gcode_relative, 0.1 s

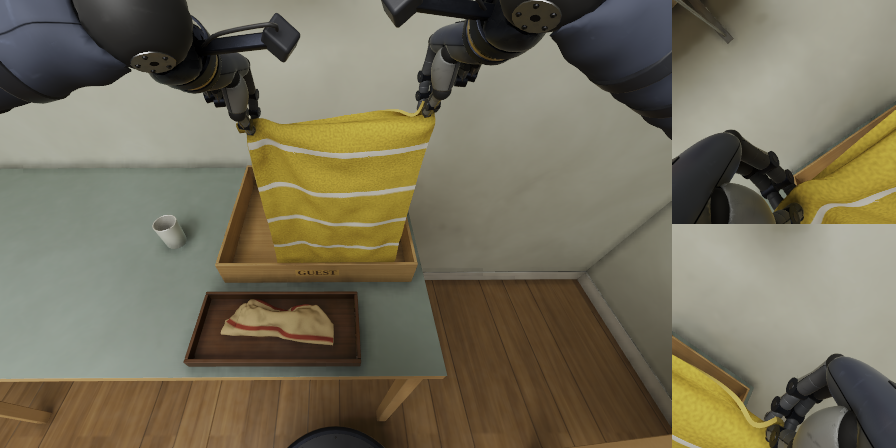R 529 -136 477, 21 0 -98, 98 0 21, 0, tips 19 44 123, 25 55 125, 7 51 123, -10 43 56, -22 42 51. L 529 133 449, 21 0 -98, -98 -1 -21, 1, tips 19 -41 123, 23 -59 126, 5 -56 124, -10 -43 56, -22 -42 51. Base. Head 0 49. Camera 128 0 677, 66 0 -75, 0 -100 0

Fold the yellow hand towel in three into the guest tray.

T1 G91 G1 X3.9 Y0.0 Z-1.5
T2 G91 G1 X4.1 Y-0.6 Z-2.6 A0.0 B0.0 C0.0 S0.5
